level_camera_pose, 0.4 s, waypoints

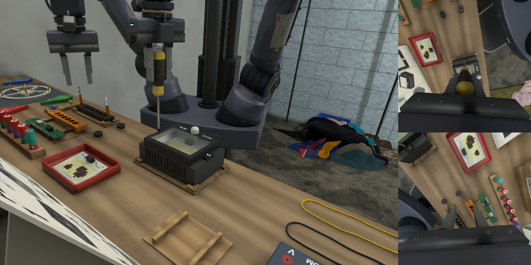R -306 192 689, 0 100 0, -89 0 -46, 39. L -87 149 609, 0 100 -1, 84 1 55, 29. Base. Camera 1163, 2 43 90, 100 -5 0
R424548422500600500411500454039 L478537402500600499584501555029 B500500500

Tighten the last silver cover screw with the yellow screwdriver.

L478539402500600500593500463000
